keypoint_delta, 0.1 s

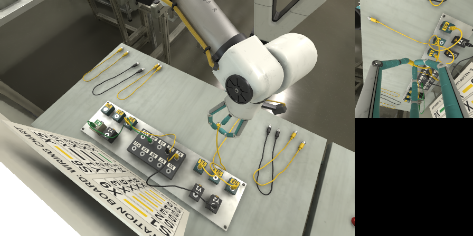R 126 503 225, -14 99 5, -67 -5 -74, 15, tips 0 -22 199, 8 3 199, -9 8 201. Base. Camera 688, -2 89 46, 100 2 0

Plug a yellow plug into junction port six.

R475494490463498457482492481t500501500i494500498m506498498 B500500500
